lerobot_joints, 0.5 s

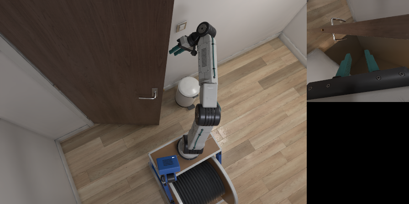R joints 29 5 76 45 102 -6, 725 -121 1396, 24 66 -71, 14 71 70, 36. Camera 162 314 2413, 31 -17 -93, -46 -89 1
{"j1.pos": 28.6, "j2.pos": 4.9, "j3.pos": 75.9, "j4.pos": 45.3, "j5.pos": 102.4, "j6.pos": -6.1, "grip.pos": 32}

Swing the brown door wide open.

{"j1.pos": 26.2, "j2.pos": 11.8, "j3.pos": 67.5, "j4.pos": 60.0, "j5.pos": 107.4, "j6.pos": 15.2, "grip.pos": 32}
